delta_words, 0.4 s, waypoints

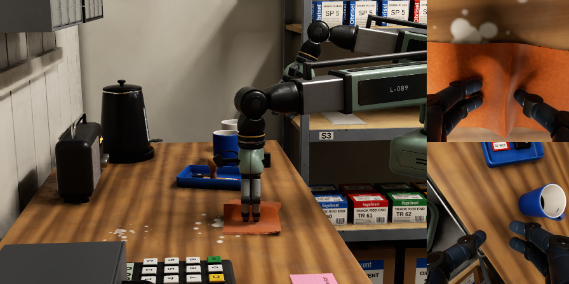R 195 327 1797, -40 91 -9, -84 -33 43, 28, tips 0 -23 146, 12 22 147, -12 22 147. L 78 467 1352, 0 100 0, 8 0 100, 38, tips 0 28 145, 12 -27 146, -12 -26 146. Camera 1365, 0 22 97, 100 1 0

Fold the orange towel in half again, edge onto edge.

R right 0t500500500i500500500m500501500 L right 1 down 2 away 4 tipaway 0 close 12t500492499i500506499m500506499
